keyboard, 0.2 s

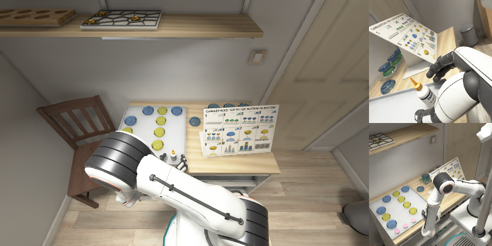R -63 768 383, 16 42 89, 98 -1 -17, 82, tips 21 15 177, 33 118 178, 9 118 178, -14 57 94, -30 55 85. Base. Head 0 50. Camera 828, 0 77 64, 100 0 0

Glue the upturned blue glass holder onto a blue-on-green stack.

> a4 r13 s17 z16 thumb 0 -2 0 index 0 2 0 middle 0 2 0
